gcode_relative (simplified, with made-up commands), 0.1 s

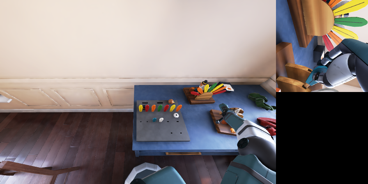R 790 344 158, 72 -21 -66, 34 94 8, 2, tips 15 36 124, 22 53 125, 4 54 125. Base. Head 70 50. Camera -34 245 855, 22 60 -77, 94 -34 0

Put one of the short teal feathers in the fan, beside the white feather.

G91 G1 X1.6 Y0.0 Z-1.0 A0.0 B0.0 C0.0 S0.3
